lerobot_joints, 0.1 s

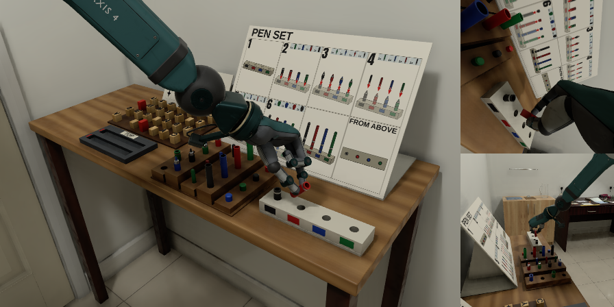R joints 20 42 99 -10 -48, 672 -245 879, 15 -53 -83, 96 27 0, 1, tips 16 34 124, 16 56 125, 7 45 63. Torso joints 605. Camera 322 -692 1257, 39 78 -48, 88 -48 -7
{"j1.pos": 20.5, "j2.pos": 42.4, "j3.pos": 98.9, "j4.pos": -9.6, "j5.pos": -47.6, "grip.pos": 1, "thumb_x.pos": 16.1, "thumb_y.pos": 34.3, "thumb_z.pos": 124.0, "index_x.pos": 16.3, "index_y.pos": 55.8, "index_z.pos": 125.3, "middle_x.pos": 6.8, "middle_y.pos": 44.7, "middle_z.pos": 63.0, "t1.pos": 605.0}

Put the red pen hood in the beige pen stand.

{"j1.pos": 20.3, "j2.pos": 42.2, "j3.pos": 100.6, "j4.pos": -13.3, "j5.pos": -51.2, "grip.pos": 0, "thumb_x.pos": 17.0, "thumb_y.pos": 44.5, "thumb_z.pos": 120.9, "index_x.pos": 17.9, "index_y.pos": 45.9, "index_z.pos": 121.8, "middle_x.pos": 6.8, "middle_y.pos": 44.6, "middle_z.pos": 62.8, "t1.pos": 605.0}
